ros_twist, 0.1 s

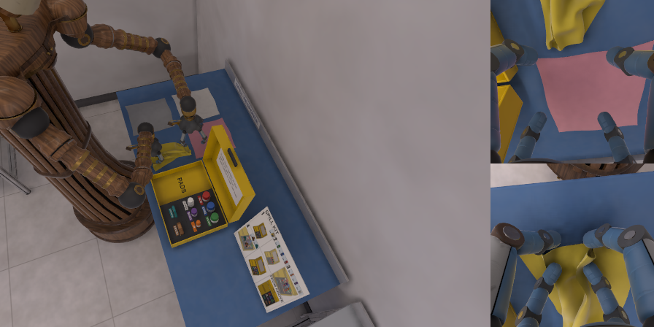R 355 27 840, -4 -2 -100, 38 92 -3, 49, tips 0 -34 179, 33 0 178, 1 35 178, -35 0 178. L 580 148 949, 4 1 -100, -89 46 -3, 119, tips 0 69 179, 69 0 178, 0 -70 178, -70 0 178. Base. Camera 793 -830 2392, 6 50 -86, 99 7 11

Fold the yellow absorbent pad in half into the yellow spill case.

right_twist: {linear: {x: 0.009, y: 0.001, z: 0.000}, angular: {x: 0.00, y: 0.00, z: 0.00}}
right_gripper: {position: 0.048}
right_thumb: {thumb_x: 0.000, thumb_y: 0.000, thumb_z: -0.011}
right_index: {index_x: -0.011, index_y: 0.000, index_z: -0.011}
right_middle: {middle_x: 0.000, middle_y: -0.011, middle_z: -0.009}
right_ring: {ring_x: 0.000, ring_y: 0.000, ring_z: 0.000}
left_twist: {linear: {x: 0.000, y: 0.000, z: 0.000}, angular: {x: 0.00, y: 0.00, z: 0.00}}
left_gripper: {position: 0.120}
left_thumb: {thumb_x: 0.000, thumb_y: 0.000, thumb_z: 0.000}
left_index: {index_x: 0.000, index_y: 0.000, index_z: 0.000}
left_middle: {middle_x: 0.000, middle_y: 0.000, middle_z: 0.000}
left_ring: {ring_x: 0.000, ring_y: 0.000, ring_z: 0.000}
cmd_vel: {linear: {x: 0.000, y: 0.000}, angular: {z: 0.00}}
